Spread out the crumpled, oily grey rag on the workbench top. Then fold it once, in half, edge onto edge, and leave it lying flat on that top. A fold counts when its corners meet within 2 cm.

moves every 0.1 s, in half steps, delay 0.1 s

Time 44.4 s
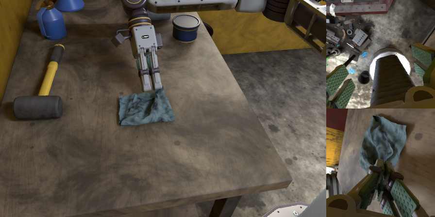C545 R497619392522567429480574564002e585574432 L592591217501600500417501556112e688548195

R497480518508500502500
R492468530517500506523
R497456523524500509500
R506450506528500509535
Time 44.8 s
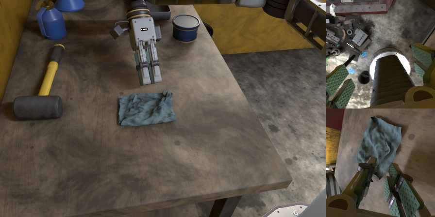C545 R495615396520573435478568570035e584571432 L592591217501600500417501556112e688548195

R515446489531500510500
R519446480531500510540
R522446474531500510526
R522446474531500510540
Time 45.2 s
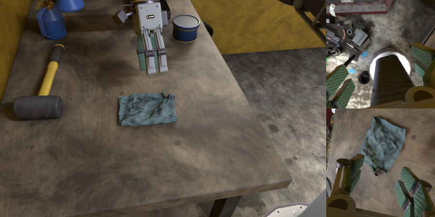C545 R498604394514588454474548584080e589562432 L592591216501600500417501556112e689548195

R520446475531500510500
R519450477528500509500
R513468486517500506500
hold
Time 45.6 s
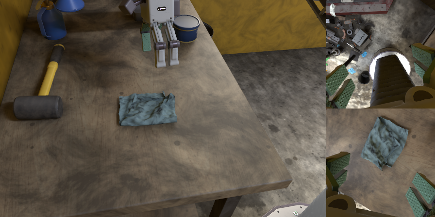C545 R502594388507596475472526592112e593552431 L592591217501600500417501556112e688548195

R503498501
R503498501
R502500499500500500460
R502514496510508501460
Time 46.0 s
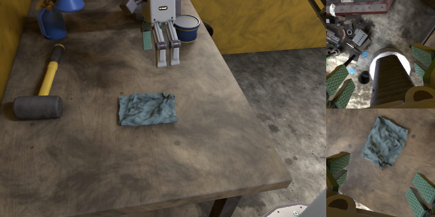C545 R502593388507597475472526592112e593551431 L592591217501600500417501556112e688548195

R500534493520518502460
R499542491523524503460
R497544490523524503460
R498542492523522503468e481482490
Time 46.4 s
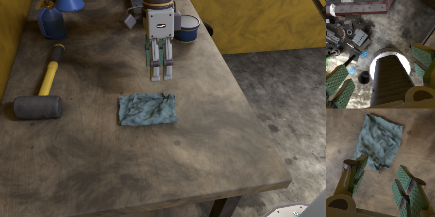C545 R501601387504599488485512598055e593548430 L592591216501600500417501556112e688548195

R498542492523522503500
R498544492524522505500
R499544491521520504500
R500542493515514503500
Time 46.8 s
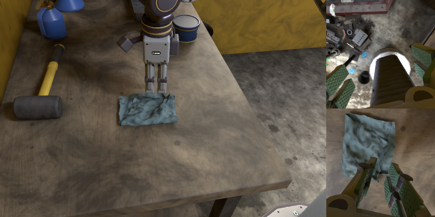C545 R500611385501600505501495600027e589543428 L592591217501600500417501556112e688548195

R502536499507508500500
R503530501503504501500
R503526501
R504516500
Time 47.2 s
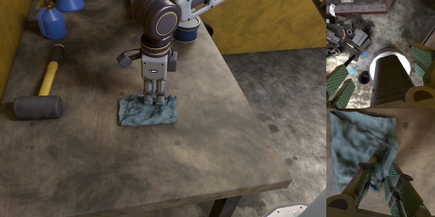C545 R499620384501599511507489599027e585541426 L592591217501600500417501556112e688548195

R504502500498500501490
R503498498500500500490
R501498495500500500490
R500498493500500500492
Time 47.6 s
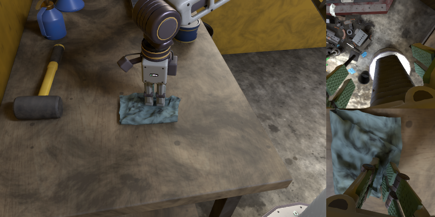C545 R500621383501599511507489599017e584542426 L592591217501600500417501556112e688548195

R502498492500500500492
R502500492
R502500492500500500495
R502498492
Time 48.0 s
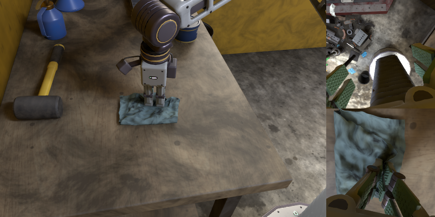C545 R499622382501599511507489599004e583542426 L592591217501600500417501556112e688548195

R503498494
hold
R502496499
R502480499498498501500
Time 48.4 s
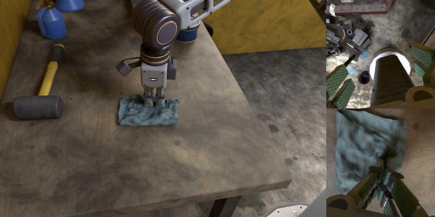C545 R499622381501599511507489599002e582542426 L592591217501600500417501556112e688548195

R501462497496498500500
R503452489488494500500
R503452482479488500500
R502454476475486501500
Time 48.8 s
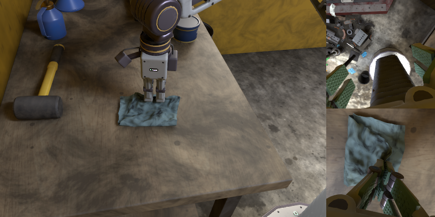C545 R499615379501600505503495600002e584542426 L592591217501600500417501556112e688548195

R500456472472484500500
R498462469474482499500
R495470468473482497500
R495476468475480496500e481540506
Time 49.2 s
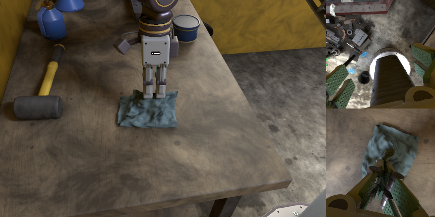C545 R499606372502599485491515598002e586547429 L592591217501600500417501556112e688548195

R494480466475480496500e474538503
R494484466475480496500
R494484469476480495500
R498488480485488497500
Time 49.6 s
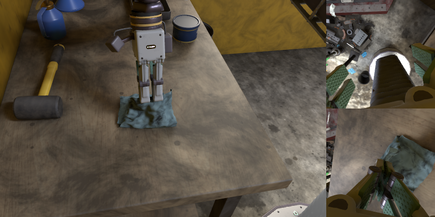C545 R497603365508594467477534591002e582554430 L592591217501600500417501556112e688547195

R500494493496496500500
hold
hold
hold
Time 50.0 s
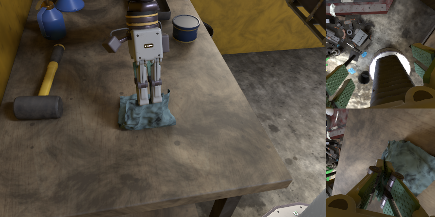C545 R496602363510593464474537589002e580556429 L592591217501600500417501556112e689547195

hold
hold
R504498502
hold
R503498501
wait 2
R503496501
R502500508495502499500
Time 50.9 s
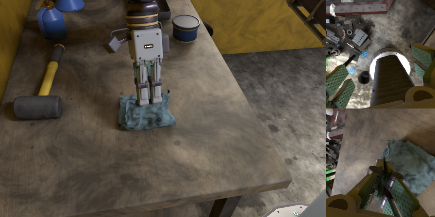C545 R496603364510593464474537589002e580556429 L592591217501600500417501556112e688547195

R498512524481508495500
R493524541471512494500
R492528546468512493500
R493528543471512494500
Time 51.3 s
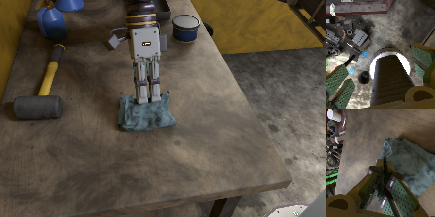C545 R495606368511587453480549585002e583560431 L592591216501600500417501556112e688547195

R493526536477510497500
R495524531480508498500
R496524533483508498500
R494524534483508498500
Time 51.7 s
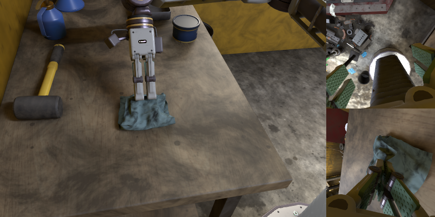C545 R493612376510576436488565575002e586567432 L592591217501600500417501556112e689547195

R494524534483506498500
R494520526486504499500
R499510514493504500500
hold
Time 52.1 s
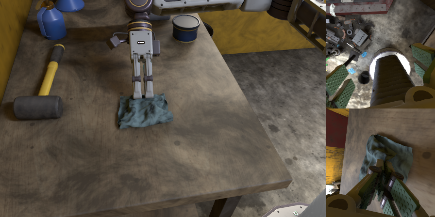C545 R492618383508567427492574567002e587573433 L592591217501600500417501556112e689548195

hold
hold
hold
R503496501499500498516
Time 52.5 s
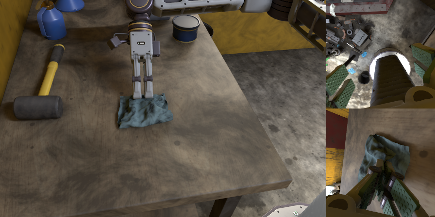C545 R492619383507567426493574567002e588573433 L592591216501600500417501556112e689548195

hold
hold
hold
R501496502
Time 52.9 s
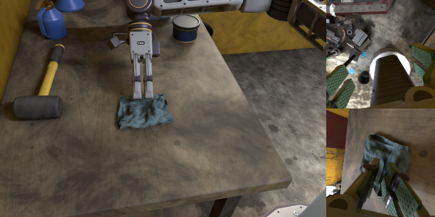C545 R492619384508567426494574567018e587573433 L592591217501600500417501556112e688547195

R497484515506500503500
R493470532515500503519
R499458531524500502500
R510452517530498504540
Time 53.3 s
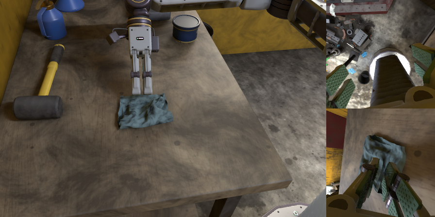C545 R491616387507571430493571571021e587571433 L592591217501600500417501556112e689547195

R524448505533498504528
R532446495533500504540
R534448492533500504500
R534448492532500503540
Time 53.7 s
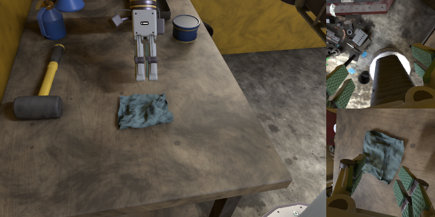C545 R494606389505585448491552585072e591560433 L592591216501600500417501556112e689547195

R533448490532500503500e514456492
R532450491532500503500e507480496
R522464494522500501500e500500500
R511484498e494508501
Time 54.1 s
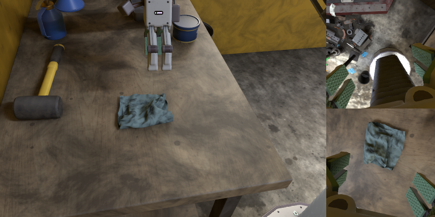C545 R501595387503596471490529595112e595551432 L592591217501600500417501556112e688548195

Re496504500
hold
R503498501500498500460
R497512495505496501460
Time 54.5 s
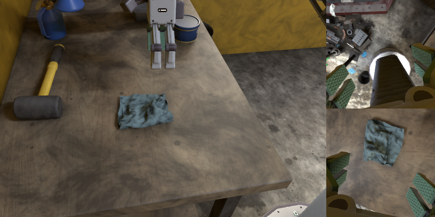C545 R502594387503597474490526596112e595552432 L592591217501600500417501556112e688548195

R490532487513494502460
R487546482515492503460
R486548480516492504460
R486546483518492503460
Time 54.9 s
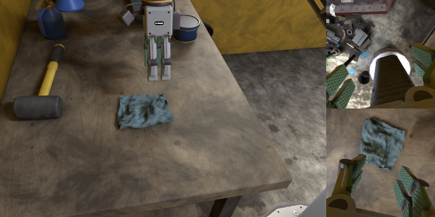C545 R500600384503598482486519597058e591551431 L592591216501600500417501556112e688548195

R488544484518492503471
R488544484516492504500
R488546484516492504500
R491530489511494503500
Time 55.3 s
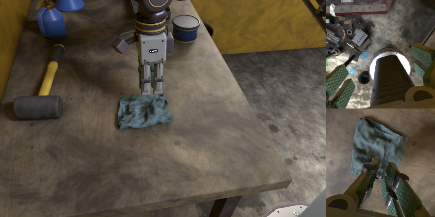C545 R496611380501600495480505598017e585549429 L592591217501600500417501556112e688548195

hold
R503496501501500502500
hold
hold
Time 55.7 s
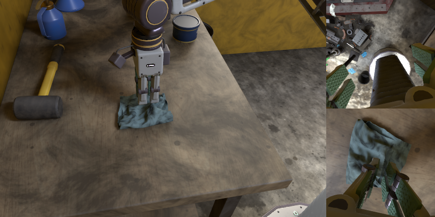C545 R495615379500600500477500597017e582548428 L592591217501600500417501556112e688548195

R502500499
R502510499
R503520501
R504524502
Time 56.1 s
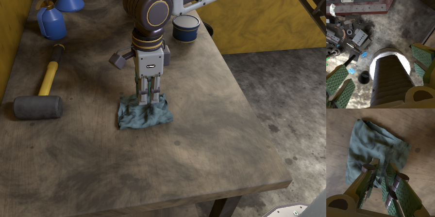C545 R495616379500600500477500597017e582548428 L592591217501600500417501556112e688548195

R504522502500500500493
R502514503
R501504506500500500492
R501498509500500500495
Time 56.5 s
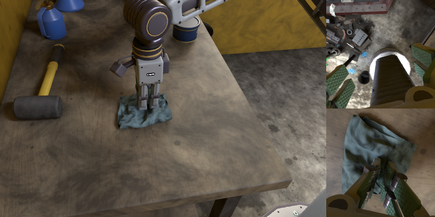C545 R495621379500600500477500597010e581549428 L592591217501600500417501556112e688548195

R501496509
hold
R502496503
R500488507
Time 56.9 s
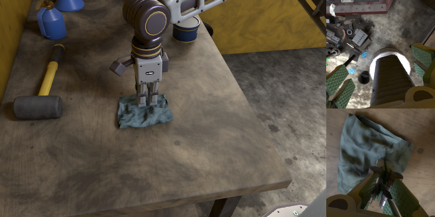C545 R494621380500600500477500597000e581549428 L592591217501600500417501556112e688548195

R496480514
R493482520
R491492521
R495504519
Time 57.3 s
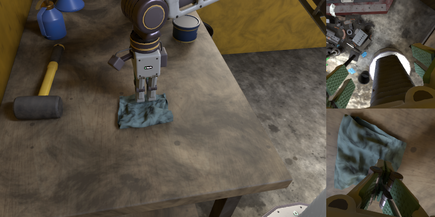C545 R493619383500600500477500597000e582548428 L592591217501600500417501556112e688548195

R496510516e494510501
R499506510
hold
hold
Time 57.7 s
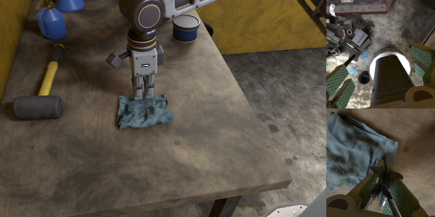C545 R492621386501600500477500597000e582550428 L592591217501600500417501556112e688548195

hold
hold
R500482500
R502470499501500502527
R508472491505500501500
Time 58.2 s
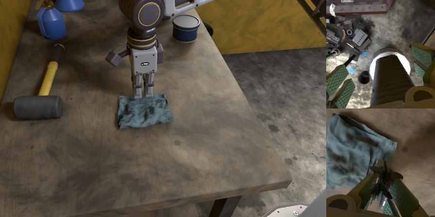C545 R491619386500600500477500597000e582549428 L592591217501600500417501556112e688548195

R513482483511500503500
R516494479514500504500
R512502481511500503500
R507510489505500501500
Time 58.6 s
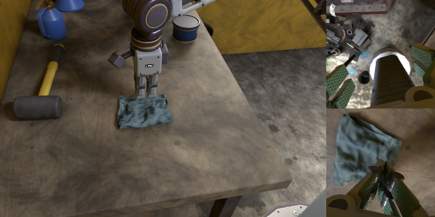C545 R494616383498600508477492597010e582547427 L592591216501600500417501556112e688548195

R505516497503500501500
R504518500
R504516500
R503510501
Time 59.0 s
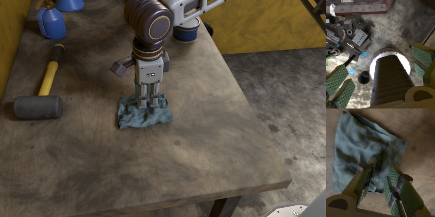C545 R494620382498599510478490597027e581546427 L592591217501600500417501556112e688548195

R503502501500500500493
R503500498
R504500495500500500488
R503500494
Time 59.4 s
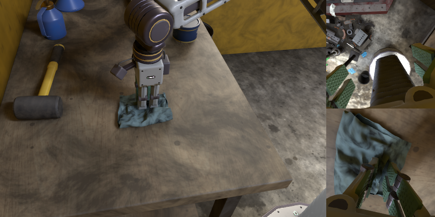C545 R494621381498599510478490597018e580546427 L592591216501600500417501556112e688548195

R505500493500500500493
R507500492
R505500493
R503500494500500500495
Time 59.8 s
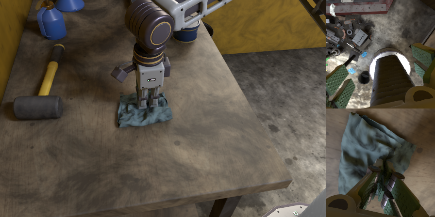C545 R495622380498599510478490597004e580546426 L592591217501600500417501556112e688548195

R503500494
hold
R502498499
R499488505493500500500
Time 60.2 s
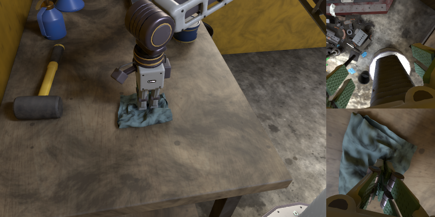C545 R495622379498599510478489597003e579546426 L592591217501600500417501556112e688548195

R495480512487500498500
R495480519486500496500
R492488523489500497500
R491500521493500500500
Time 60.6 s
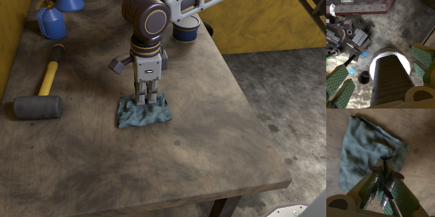C545 R493619381500600502477498597003e581548427 L592591217501600500417501556112e688548195

R492508518
R497506511
hold
hold
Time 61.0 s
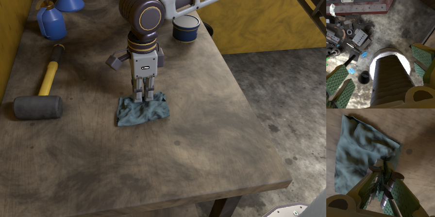C545 R491621384500600500477500597003e581549428 L592591217501600500417501556112e688548195

hold
hold
hold
R501494506500500500512
R500492512500500500525
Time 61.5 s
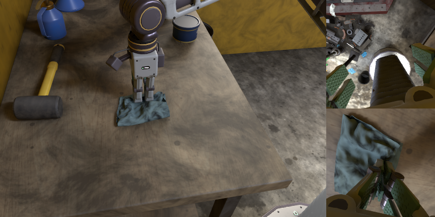C545 R492621385500600500477500597003e581549428 L592591217501600500417501556112e688548195

R500492516
R500492516
R500478512
R500462507500500500514
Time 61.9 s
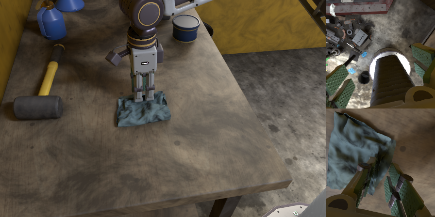C545 R491620388500600500477500597028e582549428 L592591217501600500417501556112e688548195

R507448505495500499500
R516440504489500497540e516508507
R531430501482500497500
R540426498476500495540
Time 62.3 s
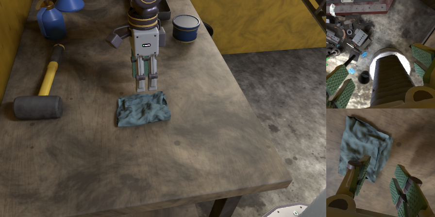C545 R493609389501600495477506597059e585549429 L592591216501600500417501556112e688548195

R544422496473500493540
R543428494473500493526
R529456497481500495500
R512484500
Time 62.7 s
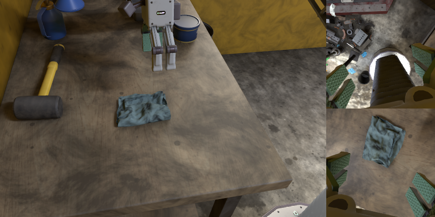C545 R501594388505597476478524594112e593551431 L592591217501600500417501556112e688548195

hold
R502498499
hold
hold
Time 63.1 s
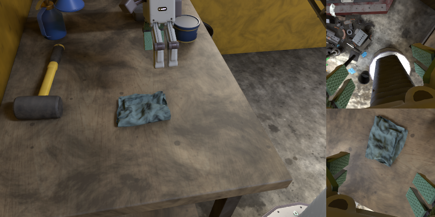C545 R502594388506597475478526594112e593552431 L592591217501600500417501556112e688548195

hold
hold
hold
hold
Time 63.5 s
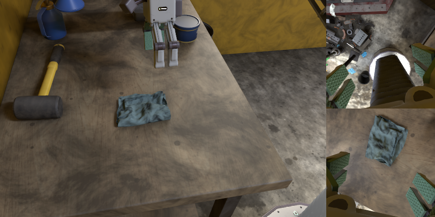C545 R502593388506597475478526594112e593552431 L592591217501600500417501556112e688548195

hold
hold
hold
hold
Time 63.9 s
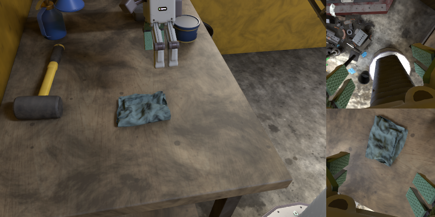C545 R502593388506597475478526594112e593552431 L592591217501600500417501556112e688548195

done
